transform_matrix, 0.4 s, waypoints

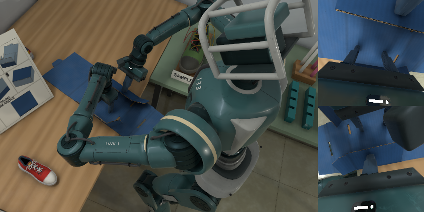R 422 15 842, -1 47 -88, 100 3 0, 0. L 443 119 815, 0 0 -100, -100 -2 0, 65. Base. Camera -32 585 1838, 25 -50 -83, -78 -61 13
right matrix: -0.021 1.000 -0.015 0.422 0.882 0.026 0.471 0.015 0.471 -0.003 -0.882 0.842; gripper: 0.000
left matrix: 0.021 -1.000 0.001 0.443 -1.000 -0.021 0.002 0.119 -0.002 -0.001 -1.000 0.815; gripper: 0.065
base: 0.000 0.000 0.000

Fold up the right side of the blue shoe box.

right matrix: -0.019 1.000 -0.011 0.423 0.879 0.022 0.477 0.016 0.477 0.000 -0.879 0.840
left matrix: 0.009 -1.000 -0.001 0.441 -1.000 -0.009 0.001 0.118 -0.001 0.001 -1.000 0.809
base: -0.001 0.000 0.000
